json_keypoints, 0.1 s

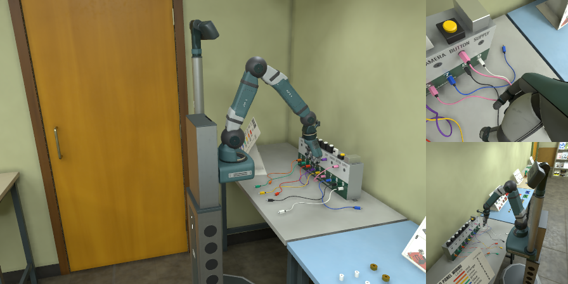R 463 -29 191, 0 57 -82, 24 -80 -55, 22, tips 15 21 124, 15 73 125, 7 43 74. Base. Camera -425 -1480 812, 24 92 -30, 96 -26 -3
{"arm": {"points": [462.9, -97.5, 289.2, 457.9, -12.4, 202.1, 468.1, -45.7, 179.0], "thumb": [15.0, 21.2, 124.4], "index": [15.4, 72.8, 125.4], "middle": [6.5, 43.3, 74.2]}, "base": [0.0, 0.0, 0.000]}

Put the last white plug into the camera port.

{"arm": {"points": [471.0, -108.4, 285.7, 435.3, -28.8, 200.8, 450.4, -59.0, 176.3], "thumb": [15.5, 21.2, 124.6], "index": [15.4, 72.2, 125.9], "middle": [6.5, 43.5, 74.1]}}
